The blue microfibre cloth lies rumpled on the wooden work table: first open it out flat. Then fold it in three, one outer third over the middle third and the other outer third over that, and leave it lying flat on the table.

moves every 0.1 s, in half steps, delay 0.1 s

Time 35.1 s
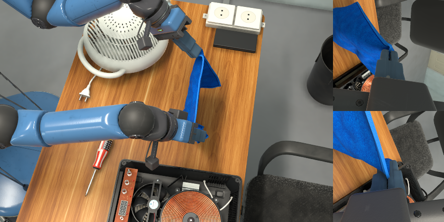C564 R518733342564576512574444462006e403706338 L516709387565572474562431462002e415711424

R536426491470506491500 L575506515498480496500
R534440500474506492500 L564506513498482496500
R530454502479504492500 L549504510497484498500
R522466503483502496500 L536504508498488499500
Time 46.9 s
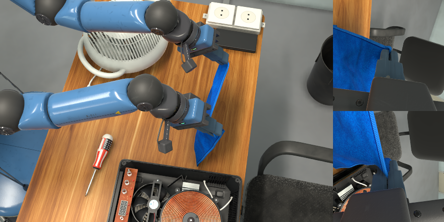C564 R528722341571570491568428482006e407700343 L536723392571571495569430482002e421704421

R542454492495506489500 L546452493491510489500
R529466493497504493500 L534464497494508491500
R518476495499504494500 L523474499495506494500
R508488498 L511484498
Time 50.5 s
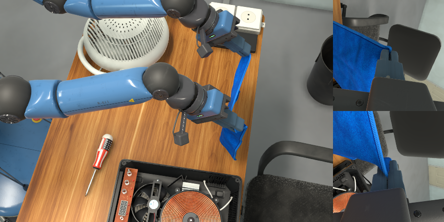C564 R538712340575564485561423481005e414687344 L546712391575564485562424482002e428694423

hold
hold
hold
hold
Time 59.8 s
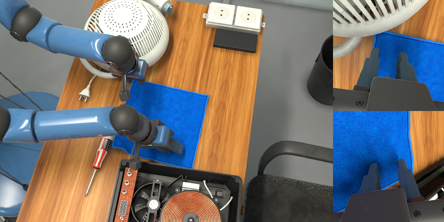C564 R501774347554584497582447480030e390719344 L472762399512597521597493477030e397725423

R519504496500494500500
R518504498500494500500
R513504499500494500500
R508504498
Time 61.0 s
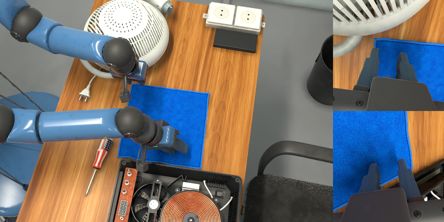C564 R503770346552585501585449485030e393717343 L472763398510597521598494479030e397725422

R430492503511496530500 L496506495499496502500
R427494500513496531500 L498506496499496502500
R424494501513496531500 L498508496499496504500
R423496502512496532500 L498508496499496504500
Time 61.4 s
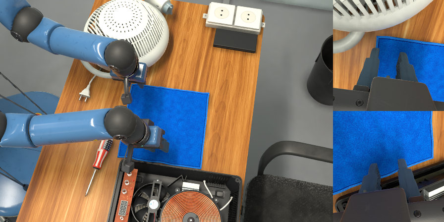C564 R489766346535593509593467484030e389720341 L471765397507598521598496482030e398724422

R422500507512496532500 L498508496501496503500
R429506511509496528500 L498508496501496503500
R438508515508498523500 L496508495499496502500
R452508513507498517500 L498506496
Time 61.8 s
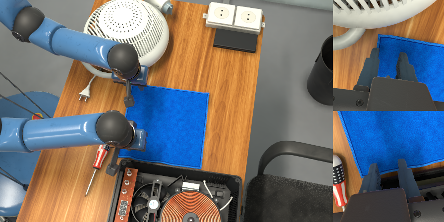C564 R472766348513598517598490485030e386722339 L471767396504598521599499485030e399723421

R466508510505498513500 L499506497
R482504505
R493502503
hold
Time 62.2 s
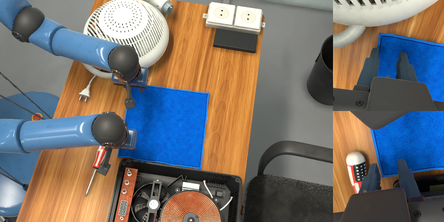C564 R464768350503598521599500486030e384724339 L471768396503598521599500486030e399723421

hold
R499512504 L497510505
R497524508 L494524508
R493532510 L494532513501498503500
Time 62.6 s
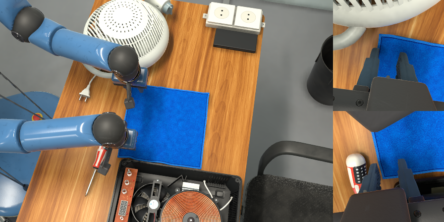C564 R464770350503598521599500486030e383724339 L470770396503598521599499486030e399724421

R492534511 L494532513
R493528510 L493526510500500500500
R495518507 L494518505
R498510503 L496508502
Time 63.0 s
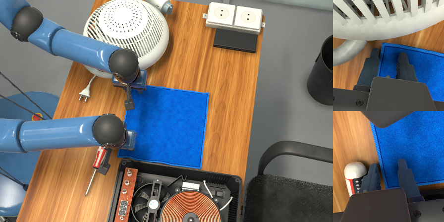C564 R463776352503598521599500486030e381726340 L469776399502598521599500487030e397725423

hold
hold
hold
L502504501
hold
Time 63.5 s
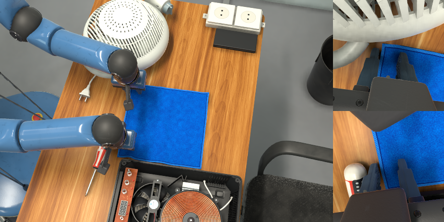C564 R463777353504598520599499486030e381726340 L469777399503598521599500487030e396726423

L499506502
hold
hold
hold
R497506501501500503470 L501506503500500500470
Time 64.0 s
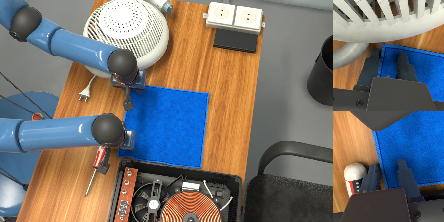C564 R463777353504598520599499486030e381726341 L469777399503598521599500487030e396726423

hold
hold
hold
hold
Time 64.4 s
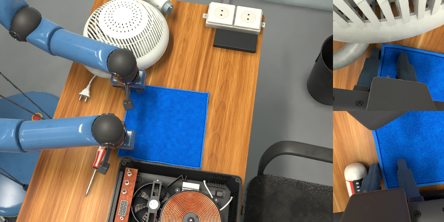C564 R463777353504598520599499486022e381726341 L469777399504598520599499486027e396726424

L499506502501500503500
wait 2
R500508500
hold
R498506499
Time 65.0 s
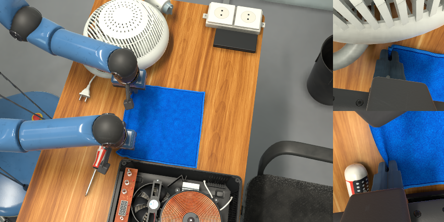C564 R463777353503598520599500486003e381726341 L469777399503598520599500487003e396726424

hold
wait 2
R501492498500500500500 L503494499
R506478499 L507478500501500498500
R521462498499500494500 L524462497500500493500
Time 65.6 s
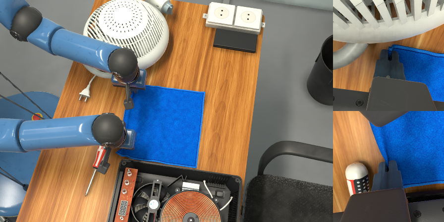C564 R463775353503598521599499486003e381726341 L469776399503598520599500486003e397726423

R535452495500500490500 L538454495500500490500
R549458493499500487500 L549458493499500487500
R558472489496500485500 L559472492499500484500
R564486488497500483500 L565486491497500483500
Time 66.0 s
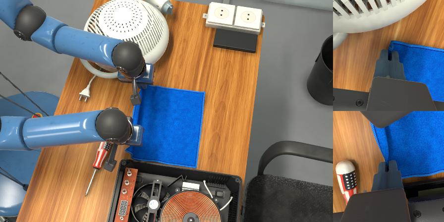C564 R472767352511597520599492486003e386723340 L478767398511597520599492487003e401723422

R567498488498500482500 L565498491496500481500
R561514489498502482500 L562514492496502481500
R553528490497502483500 L555528492497502483500
R540534491497500486500 L539534496499500487500
